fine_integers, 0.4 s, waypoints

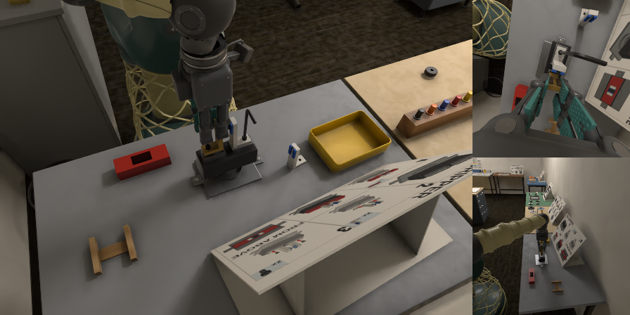R 690 -17 158, 0 0 -100, 100 10 0, 19. Camera 1069 -88 601, -55 17 -81, 30 96 0
69012,-1717,15826,-21110,-23242,49,1910

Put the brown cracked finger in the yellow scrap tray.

68895,-1785,16542,-21112,-23246,43,3
